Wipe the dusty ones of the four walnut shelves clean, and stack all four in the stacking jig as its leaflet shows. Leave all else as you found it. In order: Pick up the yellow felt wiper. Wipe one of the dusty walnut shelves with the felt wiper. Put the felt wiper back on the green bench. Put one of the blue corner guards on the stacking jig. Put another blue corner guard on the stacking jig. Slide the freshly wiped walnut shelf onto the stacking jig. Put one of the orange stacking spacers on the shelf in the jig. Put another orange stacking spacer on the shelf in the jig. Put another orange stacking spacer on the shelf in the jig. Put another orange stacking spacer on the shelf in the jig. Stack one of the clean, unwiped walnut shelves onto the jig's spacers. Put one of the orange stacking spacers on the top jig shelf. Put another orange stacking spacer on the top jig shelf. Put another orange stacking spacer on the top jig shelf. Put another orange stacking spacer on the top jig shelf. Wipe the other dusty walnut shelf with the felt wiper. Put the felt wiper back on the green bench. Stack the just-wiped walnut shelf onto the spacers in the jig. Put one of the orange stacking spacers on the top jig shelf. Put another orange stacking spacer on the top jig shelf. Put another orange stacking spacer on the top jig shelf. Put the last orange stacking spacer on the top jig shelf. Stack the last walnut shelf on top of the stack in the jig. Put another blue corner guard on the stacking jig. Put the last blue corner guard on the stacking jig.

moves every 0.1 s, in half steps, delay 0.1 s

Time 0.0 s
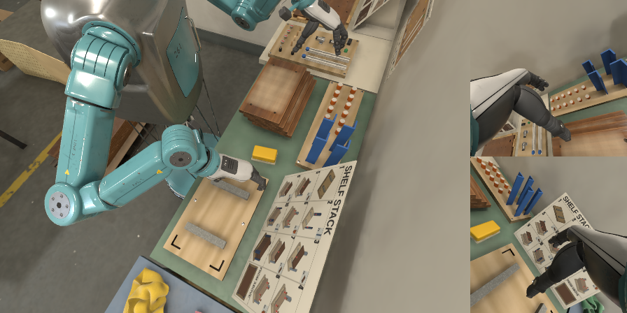C563 R491648307500600500599500486096t515488623i521606624m504606625e402625288 L550621395500600500401500514096t515512623i521394624m504394625e503623446

hold
L493508491
L483520478500502500500e499504504
L472532468500504500500e500504511
L464540461500504500500e500506511
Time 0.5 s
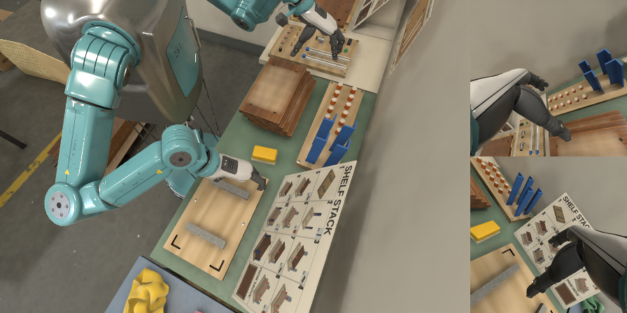C563 R491648306500600500599500486096t515488623i521606624m504606625e402625288 L547625391500600500401500515096t515512623i521394624m504394625e502623447

L456546453500504500500e500506504
L454548446500504500500e500502500
L452548445499504502500e500498496
L452550445497506501500e498496493
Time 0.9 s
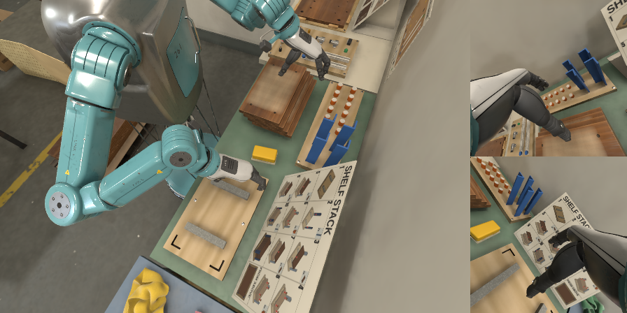C563 R491648306500600500599500486096t515488623i521606624m504606625e402625288 L538634382500600501402500517096t515512623i521394624m504394625e502624447

L450552447e499494491
L449552449500504500500e499492485
L450552447500506500500e500490478
L452552445499506502500e497488475
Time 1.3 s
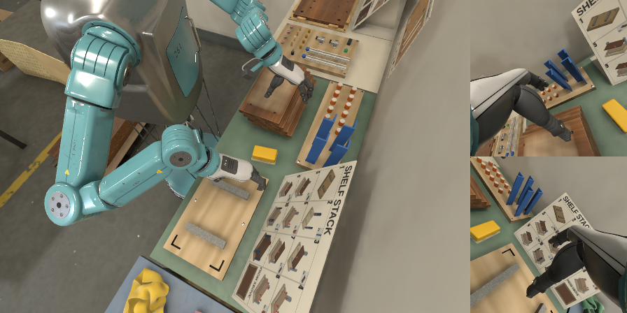C563 R491649307500600500599500486096t515488623i521606624m504606625e402625288 L526646369501600500402500521096t515512623i521394624m504394625e502622444

L455556449499504502500e495486473
L460560453499504502500e495486473
L469566458e495488474
L477570464498502499500e490494475
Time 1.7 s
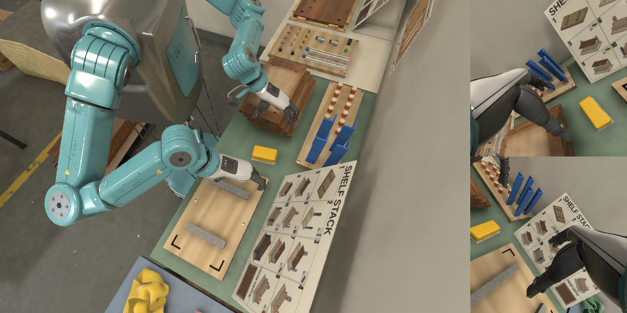C563 R491649307500600500599500486096t515488623i521606624m504606625e402625288 L518659359500600501403499524096t515512623i521394624m504394625e501619438

L485572466498502499500e481508476
L485566466e469522473
L485554471e466528476
L486540480500502500500
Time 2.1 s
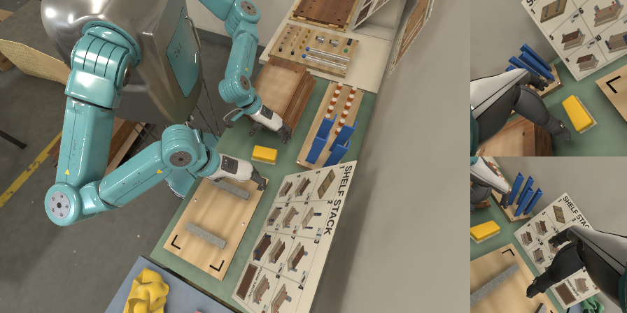C563 R491648306500600500599500486096t515488623i521606624m504606625e402625288 L514673352500600500403500525096t515512623i521394624m504394625e495622432

L492524488
hold
L500502500
hold
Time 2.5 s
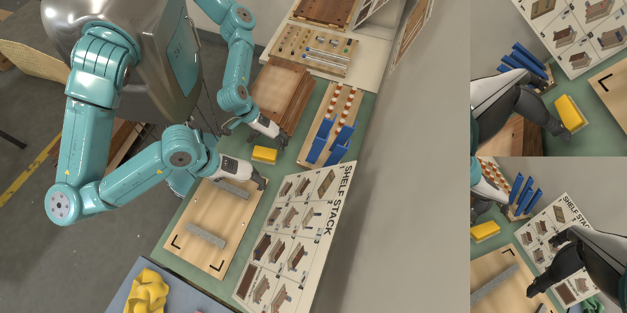C563 R491648307500600500599500486096t515488623i521606624m504606625e402625288 L513676350500600500403500525096t515512623i521394624m504394625e493624430

hold
L500506500
L501516498
L501530498
L501540498
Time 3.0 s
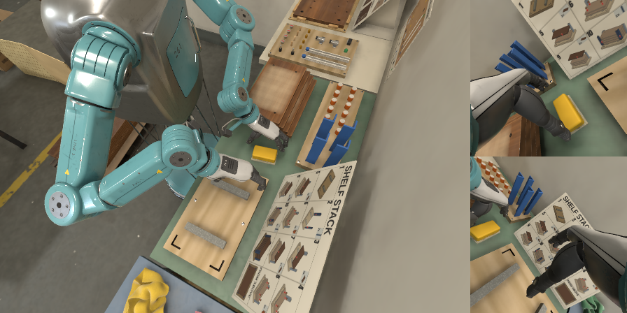C563 R491648307500600500599500486096t515488623i521606624m504606625e402625288 L513680350500600500403500525096t515512623i521394624m504394625e492625430

L503544497
L505544498
L503542499
L500540500
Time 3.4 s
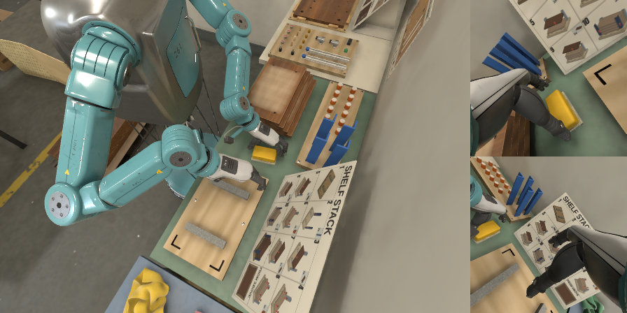C563 R491648307500600500599500486096t515488623i521606624m504606625e402625288 L514688350500600500403500525096t515512623i521394624m504394625e489627429

L499534502
L499528502
L498516499
L500506500
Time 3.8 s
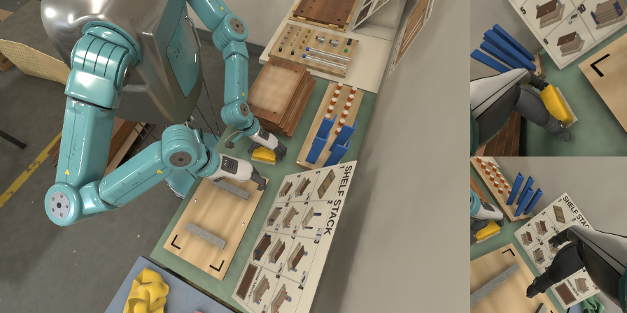C563 R491648307500600500599500486096t515488623i521606624m504606625e402625288 L514695350500600500403500525096t515512623i521394624m504394625e486630428

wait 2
L500500500m500501500
Li500505501m500505500
hold
Li500505501m500505500
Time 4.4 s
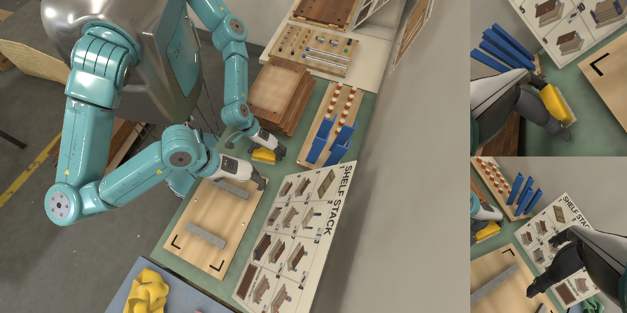C563 R491648307500600500599500486096t515488623i521606624m504606625e402625288 L514695350500600500403500525096t515512623i521399625m504398625e486630428

Li500505500m500505500
Li500505500m500505500
Li500504500m500505500
Li500504500m500505500
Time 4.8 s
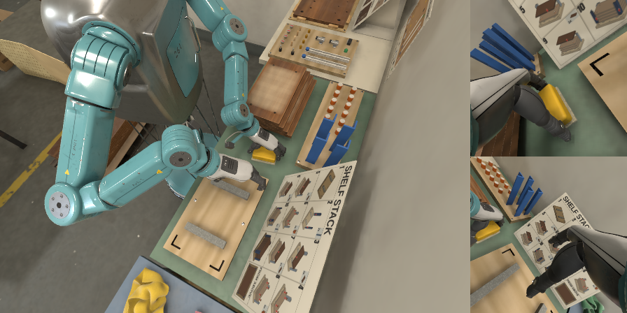C563 R491648307500600500599500486096t515488623i521606624m504606625e402625288 L514695350500600500403500525093t515512623i521405625m504404625e486630428

Li500505500m500505500
Lm500505500
Li500499500m500505500
Lt500492502i500503500m500501500
Lt500480505i500511501m500504500
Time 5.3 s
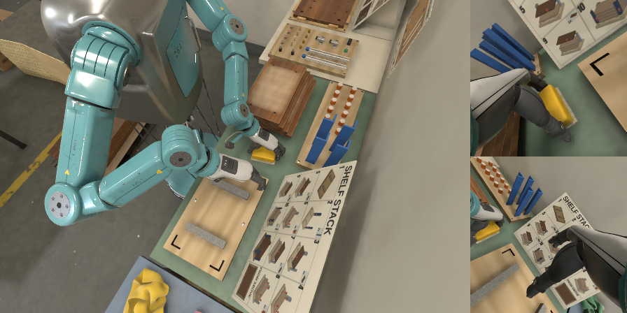C563 R491648307500600500599500486096t515488623i521606624m504606625e402625288 L514695350500600500403500525090t515513623i521408625m504409625e486630428

Lt500470504i500519500m500509499
Lt500471504i499519500m500511499
Lt501472503i499522499m500514499
L502488501i499522498
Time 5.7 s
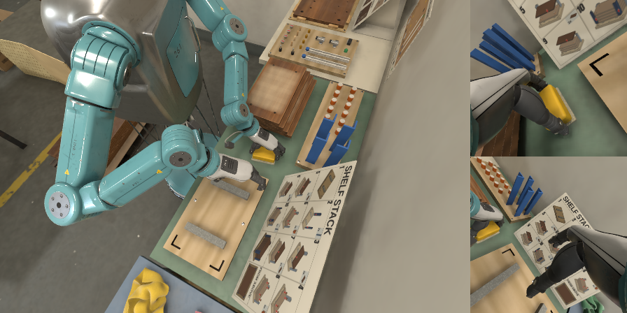C563 R491648307500600500599500486096t515488623i521606624m504606625e402625288 L514695350500600500403500525077t515502626i521411626m504410625e486630428

L503468499500502500500
L501442496500506500500
L503424497500506500500
L503416503500508500500
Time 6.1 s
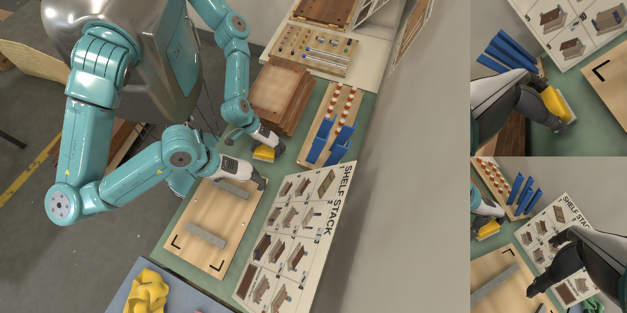C563 R491648306500600500599500486096t515488623i521606624m504606625e402625288 L514686349500600500404500528070t515499626i521415626m504414625e490627430

L501416513500508500500t500476500i500520498m500511498
L504424529500508500500e540476535
L507434543500510500500e546472547
L512454558500510500500e549470562
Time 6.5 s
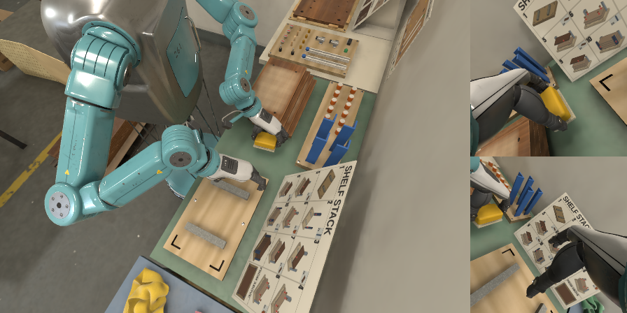C563 R491649306500600500599500486096t515488623i521606624m504606625e402625288 L515669354500600499406500534066t515498626i521418626m504417625e499622438

L517478573502510501500e544480577
L519494584502510501500e531502589
L522500590501510503500
L521508581501508503500
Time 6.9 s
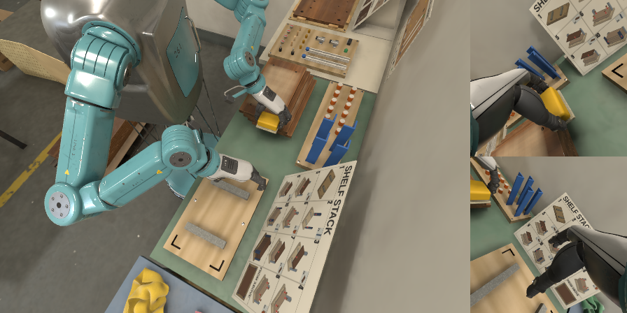C563 R491649306500600500599500486096t515488623i521606624m504606625e402625288 L518665369500600500409500541064t515497626i521419626m504417625e506621456

L515518561500506500500
L508528535500504500500
L504534512
L502526501502500501500
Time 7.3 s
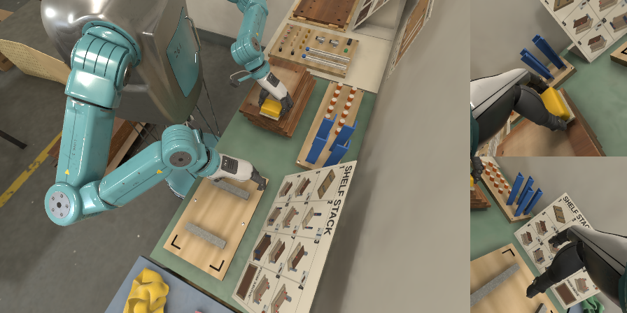C563 R491648307500600500599500486096t515488623i521606624m504606625e402625288 L521669381500600499410500544064t514497626i521419626m504418625e506623466

L500514500
L500502500
hold
hold
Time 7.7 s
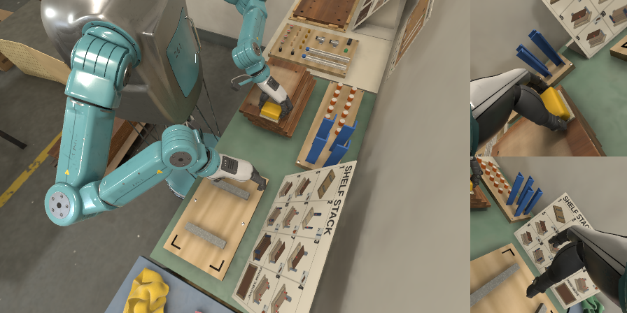C563 R491648306500600500599500486096t515488623i521606624m504606625e402625288 L521671381500600500410500544064t515497626i521419626m504418625e506624465

hold
L500500500t502479500
L500502500
L500504500
L500504500
L500504500
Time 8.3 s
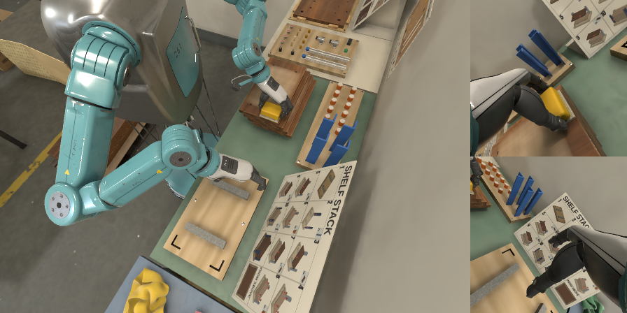C563 R491648307500600500599500486096t515488623i521606624m504606625e402625288 L521672381500600500410500544064t515497626i521419626m504418625e505624466

L500504500i499516498m500507500
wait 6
L501504503
L505504510
L508504518
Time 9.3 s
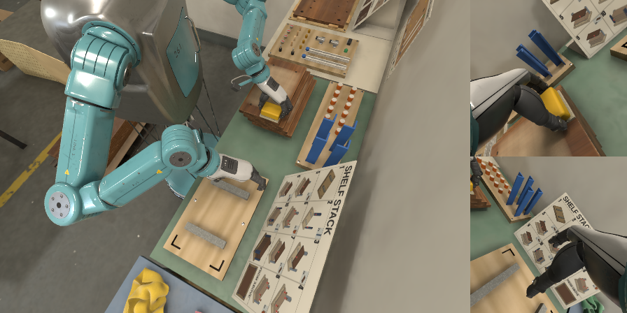C563 R491648306500600500599500486096t515488623i521606624m504606625e402625288 L522672381500600500410500544064t515497626i521419626m504418626e505624466

L513504527
L515504529
L516504532
L513504528
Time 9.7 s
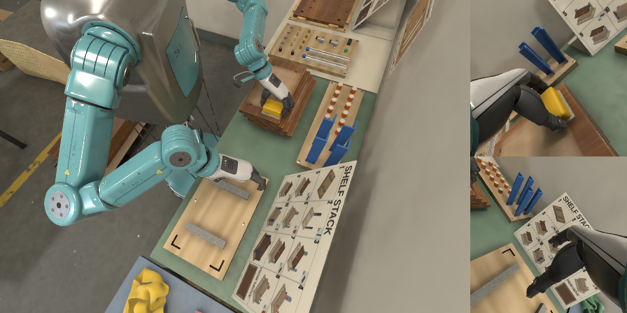C563 R491648306500600500599500486096t515488623i521606624m504606625e402625288 L524672386500600500410500545064t515497626i521419626m504418626e506624472

L508504518
L503504508t500479500m500506499
hold
hold
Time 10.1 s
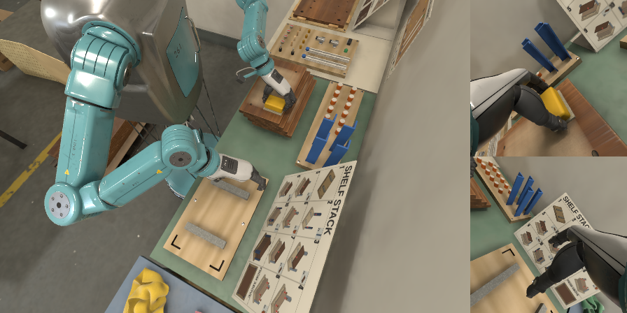C563 R491649306500600500599500486096t515488623i521606624m504606625e402625288 L525672388500600500411500545064t515497626i521419626m504418626e506624474

L502504505t500477499i500518497m500509499
L506504513499500497500
L510506523
L516504536499500497500
